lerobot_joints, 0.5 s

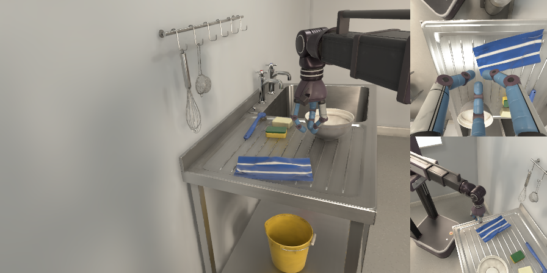R joints 9 110 110 0 -90 -23, 702 -103 1069, 0 0 -100, 97 25 0, 16, tips 0 -16 147, 14 8 146, -14 8 146. Torso joints 835. Camera 48 365 1428, 89 -20 -42, -27 -96 -12
{"j1.pos": 9.0, "j2.pos": 109.9, "j3.pos": 109.9, "j4.pos": 0.2, "j5.pos": -90.0, "j6.pos": -23.3, "grip.pos": 11, "thumb_x.pos": 0.0, "thumb_y.pos": -16.1, "thumb_z.pos": 147.0, "index_x.pos": 14.1, "index_y.pos": 8.1, "index_z.pos": 146.5, "middle_x.pos": -14.1, "middle_y.pos": 7.7, "middle_z.pos": 146.5, "t1.pos": 835.4}

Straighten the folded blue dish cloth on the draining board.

{"j1.pos": 13.1, "j2.pos": 79.8, "j3.pos": 79.8, "j4.pos": 0.1, "j5.pos": -90.0, "j6.pos": -27.3, "grip.pos": 35, "thumb_x.pos": 0.0, "thumb_y.pos": -33.3, "thumb_z.pos": 146.0, "index_x.pos": 28.8, "index_y.pos": 16.2, "index_z.pos": 146.4, "middle_x.pos": -28.1, "middle_y.pos": 16.2, "middle_z.pos": 146.4, "t1.pos": 835.9}
